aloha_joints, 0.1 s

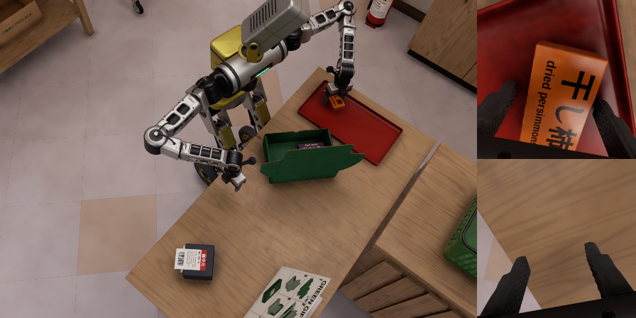R joints 114 81 -121 124 -90 82 -47, 336 -335 872, 0 0 -100, 100 0 0, 60. L joints 96 87 -113 131 -101 77 -155, 297 333 822, 0 0 -100, 34 94 0, 84. Torso joints 348. Base. Camera 817 -807 2448, -31 32 -90, 65 76 5
[1.678, 1.516, -1.968, 2.287, -1.758, 1.348, -2.702, 0.76, 1.997, 1.410, -2.109, 2.170, -1.579, 1.440, -0.827, 0.55, 0.348, 0.000, 0.000, 0.000]

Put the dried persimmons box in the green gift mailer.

[1.673, 1.515, -1.971, 2.285, -1.765, 1.340, -2.700, 0.76, 1.997, 1.410, -2.109, 2.170, -1.579, 1.440, -0.827, 0.55, 0.348, 0.000, 0.000, 0.000]
